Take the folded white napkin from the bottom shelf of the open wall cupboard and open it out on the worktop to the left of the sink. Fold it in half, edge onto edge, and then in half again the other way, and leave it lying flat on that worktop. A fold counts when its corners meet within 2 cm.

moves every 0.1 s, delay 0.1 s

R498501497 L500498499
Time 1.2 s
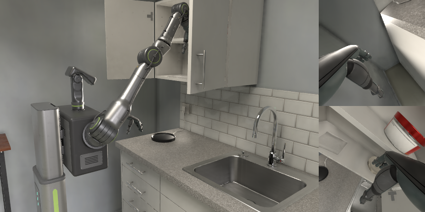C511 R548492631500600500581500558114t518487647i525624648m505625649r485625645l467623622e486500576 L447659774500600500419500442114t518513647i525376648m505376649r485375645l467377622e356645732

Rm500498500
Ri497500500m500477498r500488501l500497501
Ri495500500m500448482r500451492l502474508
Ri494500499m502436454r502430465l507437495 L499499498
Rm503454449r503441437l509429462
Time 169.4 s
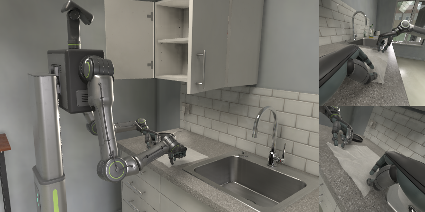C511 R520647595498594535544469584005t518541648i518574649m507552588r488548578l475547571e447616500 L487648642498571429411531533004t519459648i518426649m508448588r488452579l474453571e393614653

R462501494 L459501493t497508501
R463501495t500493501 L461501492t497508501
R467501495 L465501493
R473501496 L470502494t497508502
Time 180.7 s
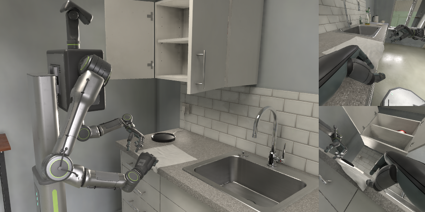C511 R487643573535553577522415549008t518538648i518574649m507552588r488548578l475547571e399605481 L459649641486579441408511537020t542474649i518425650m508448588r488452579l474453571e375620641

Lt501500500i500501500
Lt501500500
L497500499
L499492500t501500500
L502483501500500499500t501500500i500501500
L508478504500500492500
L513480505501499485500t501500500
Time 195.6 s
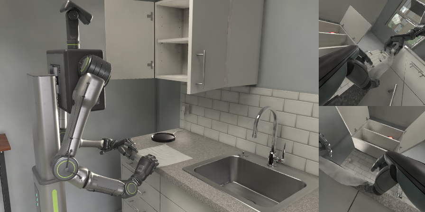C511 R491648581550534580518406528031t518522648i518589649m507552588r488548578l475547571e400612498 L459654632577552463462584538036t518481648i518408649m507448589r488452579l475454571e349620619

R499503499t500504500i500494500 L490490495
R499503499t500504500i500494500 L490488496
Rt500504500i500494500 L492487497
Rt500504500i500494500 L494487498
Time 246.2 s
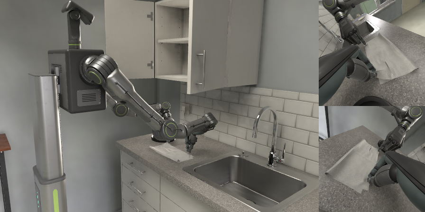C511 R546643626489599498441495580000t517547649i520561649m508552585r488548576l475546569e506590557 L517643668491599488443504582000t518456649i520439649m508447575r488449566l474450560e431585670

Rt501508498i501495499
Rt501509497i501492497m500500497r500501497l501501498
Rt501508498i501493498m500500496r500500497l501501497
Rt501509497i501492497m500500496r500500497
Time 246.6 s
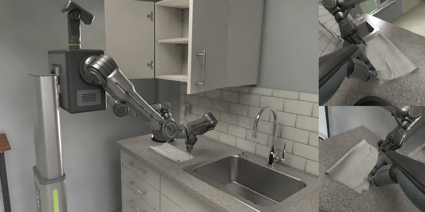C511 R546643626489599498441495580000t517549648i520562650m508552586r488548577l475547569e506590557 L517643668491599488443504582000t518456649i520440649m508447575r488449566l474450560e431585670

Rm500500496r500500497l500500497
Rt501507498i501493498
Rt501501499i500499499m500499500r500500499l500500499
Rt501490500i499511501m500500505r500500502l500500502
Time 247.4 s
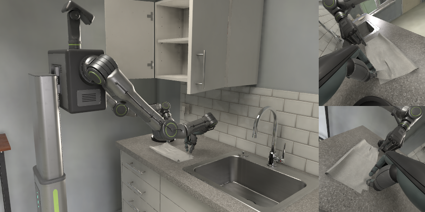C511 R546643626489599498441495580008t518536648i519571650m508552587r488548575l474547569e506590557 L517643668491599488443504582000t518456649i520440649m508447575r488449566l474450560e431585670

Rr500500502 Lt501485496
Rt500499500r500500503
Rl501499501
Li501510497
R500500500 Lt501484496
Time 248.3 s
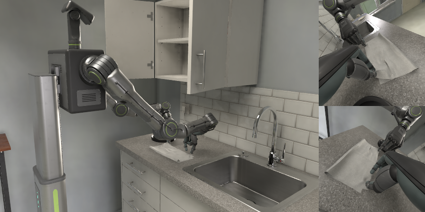C511 R547643626489599498441495580016t518532648i518579649m508552588r488548579l475546571e506589558 L517643668491599488443504582000t517454649i520438650m508447575r488449566l474450560e431585670

R500510501
R499510501
R499508500
R498505500
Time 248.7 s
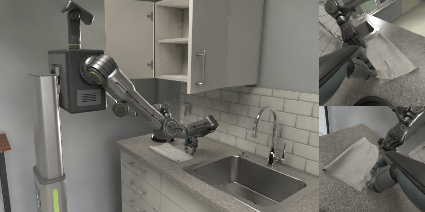C511 R548647627488599498441495580016t518532648i518579649m508552588r488548579l475546571e507588559 L517643668491599488443504582000t517454649i520438650m508447575r488449566l474450560e431585670

hold
hold
hold
R496501502499500499500t500502500i500499500
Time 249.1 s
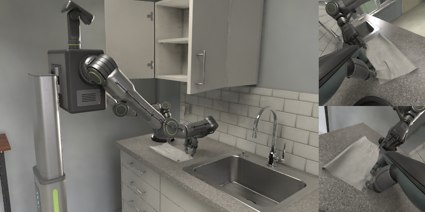C511 R548648627489599498441495580016t518532648i518579649m508552588r488548579l475546571e507588559 L517643668491599488443504582000t517454649i520438650m508447575r488449566l474450560e432585670

R494500505498500498500t500505500i500496500
R493500506
R492499507498499499500t499505500i500496500
R493499506t499505500i500496500
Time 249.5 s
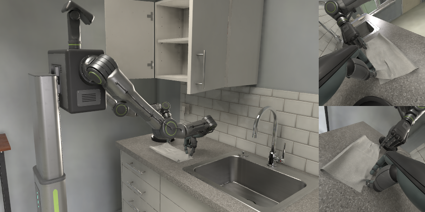C511 R547648628491599496441497581011t518536648i518576649m508552588r488548579l475546571e506589560 L517643668491599488443504582000t517454649i520438650m508447575r488449566l474450560e432585670

R494499505i501496500
R496499503500500500500t500505500i500496500
Rt500505500i500496500
Rt500505500i500496500
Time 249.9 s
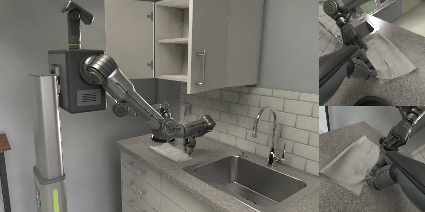C511 R546648630491599495440498580002t518542648i519571649m508552588r488548579l475546571e505589562 L517643668491599488443504582000t517454649i520438650m508447575r488449566l474450560e431585670

Rt500505500i500495500
R498499500t500505500i500495500
Rt500505500i500495500
Rt500505500i501495500
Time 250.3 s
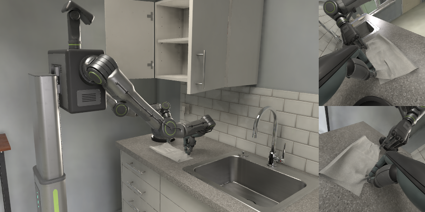C511 R546648630491599495440498580000t518548648i519566650m508552588r488548579l475546571e505589562 L517643668491599488443504582000t517454649i520438650m508447575r488449566l474450560e431585670

Rt500506500i501494500
Rt500506499i501493498
Rt500504499i500495499
Rt501509497i501493498m500500499r500500499l500500499
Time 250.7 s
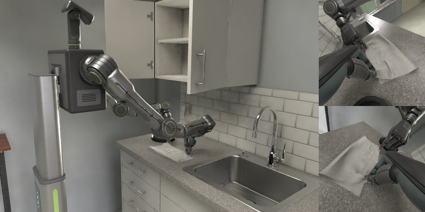C511 R546648630491599496440498580000t517549649i520560649m508552588r488548579l475546571e505589562 L517643668491599488443504582000t517454649i520438650m508447575r488449566l474450560e431585670

Rt502515495i502489496m500500496r500500496l501500497
Rt501517495i502487495
R498497500t502516495m500500496r500500496l501501497
R498494500m500500496r500500497l501501497
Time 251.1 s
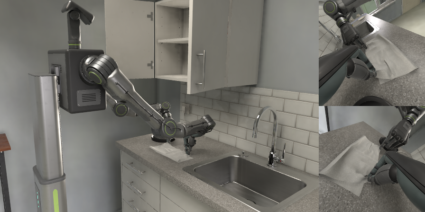C511 R546648630491599495440498580000t517550649i520562650m508552584r488548575l475546568e505589562 L517643668491599488443504582000t517454649i520438650m508447575r488449566l474450560e432585670

R497491499m500500496r500500497l501501497
R497488499m500500496r500500497l500500497
R496487498m500500496r500501497l500500497
R496486498m500500496r500501497l500500497
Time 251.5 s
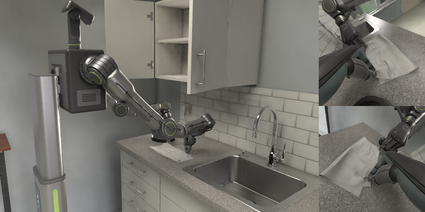C511 R545646630491599496440498580000t516550649i520562650m508552579r489548571l475547565e505590561 L517643668491599488443504582000t517454649i520438650m508447575r488449566l474450560e432585670

R496488498m500501497r500501497l500501497
Rm500501498r499501497
Rt501503499i500498499r499502499l500501499
Rt501502499m500500505r500500503l500500503
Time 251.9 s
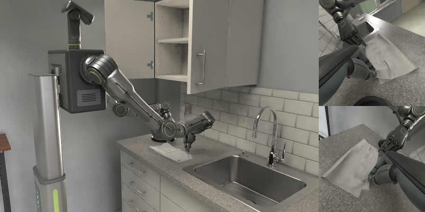C511 R545643629491599496440498580000t516550649i520562650m508553575r488549568l474548561e504590560 L517643668491599488443504582000t517454649i520438650m508447575r488449566l474450560e431585670

Rt502503498i501496499m500499508r500499506l501499506
Rt502507497i501492498r500499506
Rt502509497i502490497m500500502r500500502l501500502
Rt501508497i501491497m500500499r500500499l500500499
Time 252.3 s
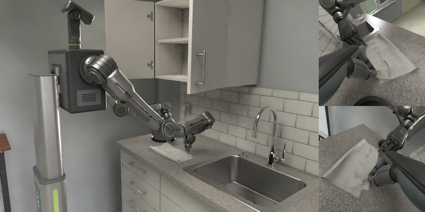C511 R544643629491599496440498580000t517549648i520562650m508552583r488549574l475547567e504590560 L517643668491599488443504582000t517454649i520438650m508447575r488449566l474450560e431585670

Ri501492498
Rt502509497i501492497m500500499r500500499l500500499
Rt502511497i502490497m500500498r500501498l500501498
Rt501504499i500498499m500500499r500501500l501500500
Rt501503499i500501500m500500503r500500503l501499502
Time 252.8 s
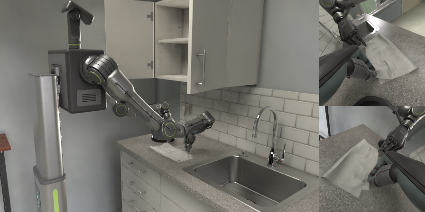C511 R544643629491599496440498580000t517548648i520560649m508552581r488549572l474548565e504590560 L517643668491599488443504582000t517454649i520438650m508447575r488449566l474450560e431585670

Rt502510497i501493498m500500505r500499504l501499504
Rt502514496i502487496m499500500r500500499l500501500
R498498499500502500500t502512496i502488496m500500497l500500498
R498497497500508500500t501500499i500499499m500500498r500500499l500500499
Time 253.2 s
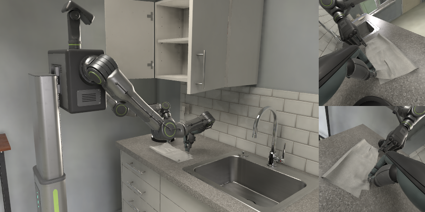C511 R545643629491599496440498580000t517550648i520562650m508552584r488549574l475547567e504590560 L517643668491599488443504582000t517454649i520438650m508447575r488449566l474450560e431585670

R498495494500516500500t502484500i499518502m500500504r500500502l500500502
R497494491500521500500t502476501i498527501m500500507r499501504l500500502
R497493491501523501500t501472500i499527499r499501504l500500502
R497493491501524501500i499517498r500500502l500500502
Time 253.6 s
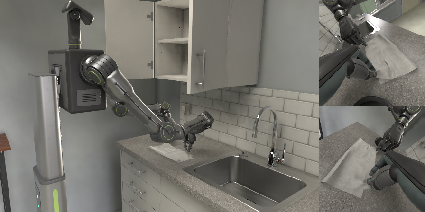C511 R544642628490599497452498588010t518536649i519576651m507552586r488549575l474547567e502594555 L517643668491599488443504582000t517454649i520438650m508447575r488449566l474450560e431585670

R497494491501524501500r500499502l500500502
R497494491500524501500
R497494491500523500500
R497494491500523500500r500499501l501499501
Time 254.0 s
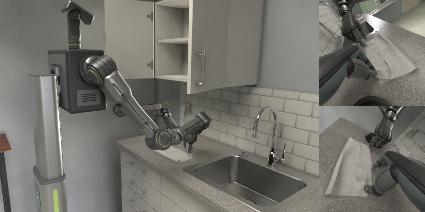C511 R544640625488599500477497597036t518519648i518593649m508552588r488549578l474547570e497600547 L517643668491599488443504582000t517454649i520438650m508447575r488449566l474450560e432585670

R497495491500523500500
R497496491500524501500
R497497492501524500500
R497497492501524500500
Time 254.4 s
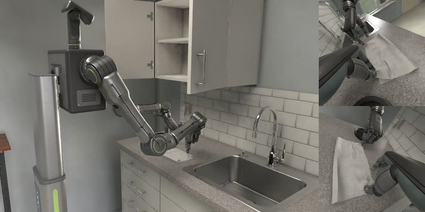C511 R543638622488599503504497600037t518518648i518593649m508552588r488548579l475546571e491605540 L517643668491599488443504582000t517454649i520438650m508447575r488449566l474450560e432585670

R497498492500523500500
R497499491500523501500
R497500491500524500500
R497502491500524500500
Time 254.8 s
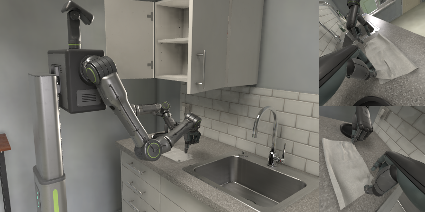C511 R543638620489599506527497596037t518518648i518593649m508552588r488548579l475546571e484609535 L517643668491599488443504582000t517454649i520438650m508447575r488449566l474450560e432585670

R497501492500524500500
R497502492500523500500
R497503492500523500500
R497504492500523500500
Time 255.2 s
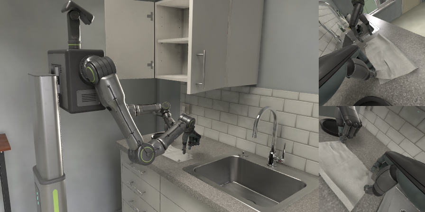C511 R543639617490599510555497584037t518518648i518593649m508552588r488548579l475546571e477613533 L517643668491599488443504582000t517454649i520438650m508447575r488449566l474450560e432585670

R496504492500524500500
R496504491500524500500
R496503492500524500500
R497504491499524500500
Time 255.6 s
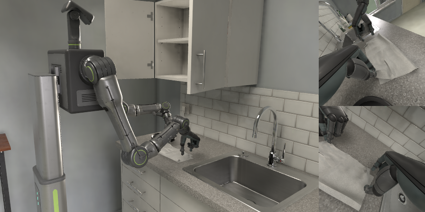C511 R542640614492599512573497568037t518518648i518593649m508552588r488548579l475546571e468616534 L517643668491599488443504582000t517454649i520438650m508447575r488449566l474450560e432585670

R497503493500522500500
R497503494499515500500
hold
hold
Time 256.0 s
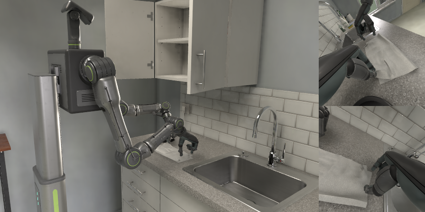C511 R542642611496599514589498545037t518518648i518593649m508552588r488548579l475546571e461618537 L517643668491599488443504582000t517454649i520438650m508447575r488449566l474450560e432585670

hold
R499499501500500500500
hold
R499500501
R498505501500499500500
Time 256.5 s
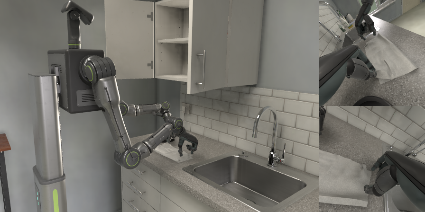C511 R542642611496599514590498543037t518518648i518593649m508552588r488548579l475546571e460618538 L517643668491599488443504582000t517454649i520438650m508447575r488449566l474450560e432585670

R498511501500498500500
R498514500
R498514500500498501500
R498511500
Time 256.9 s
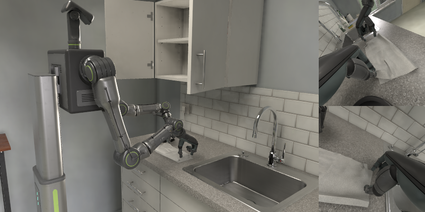C511 R542645611495599514589498545037t518518648i518593649m508552588r488548579l475546571e460618538 L517643668491599488443504582000t517454649i520438650m508447575r488449566l474450560e432585670

R499508500
hold
hold
hold
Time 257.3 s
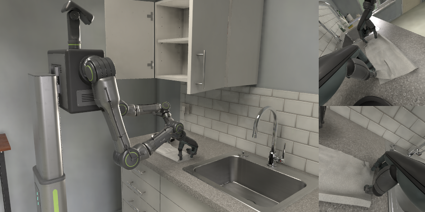C511 R541648612494599514589499546037t518518648i518593649m508552588r488548579l475546571e459618537 L517643668491599488443504582000t517454649i520438650m508447575r488449566l474450560e432585670

R495500498t499498500i500502500
R492500497t499493500i500506500
R491500496t499488500i500509500
R493500497t499487500
Rt500490500i500504500
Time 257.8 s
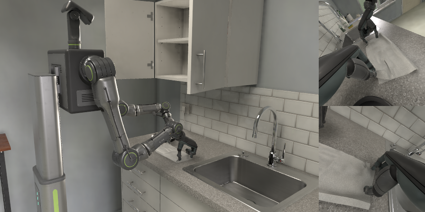C511 R540648611494599514589499546045t518513648i518599649m508552588r488548579l475546571e458619537 L517643668491599488443504582000t517454649i520438650m508447575r488449566l474450560e432585670

R497500499t500494500
hold
R498500500500500499500
R499500500t500500499
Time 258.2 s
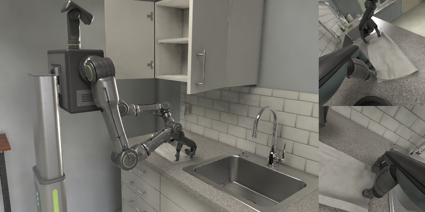C511 R539649610494599514589499546056t518504648i518603649m508552588r488548579l475546571e457619537 L517643668491599488443504582000t517454649i520438650m508447575r488449566l474450560e432585670

Rt500501500
Rt500502500
Rt500503500
R499496500t500505500i500496500
R499490500t500508500i500493500
